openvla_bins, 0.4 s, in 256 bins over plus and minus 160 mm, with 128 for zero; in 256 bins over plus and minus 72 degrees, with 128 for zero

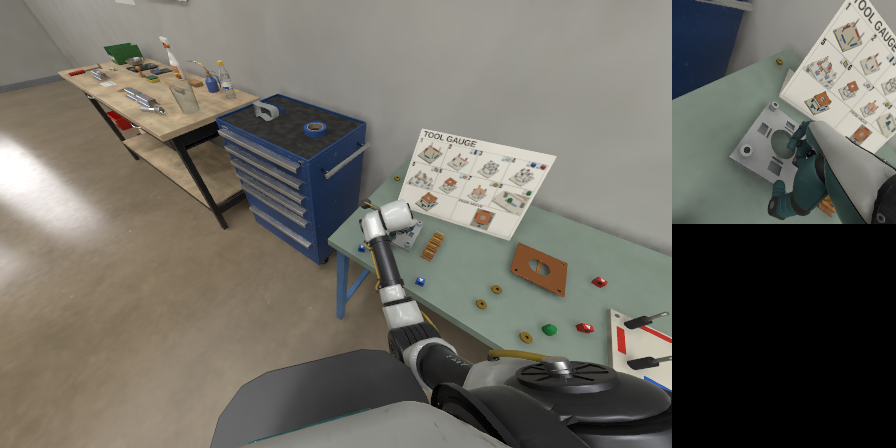R 205 35 793, 0 66 75, 56 -62 55, 30, tips 16 16 107, 16 78 107, 6 43 74, -10 40 66, -21 39 59. Base. Head -12 48. Camera 1502, 0 -66 -75

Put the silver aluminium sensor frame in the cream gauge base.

128 145 146 128 128 128 80 128 128 128 128 128 128 128 128 128 128 128 128 128 128 128 128 128 128 128 128
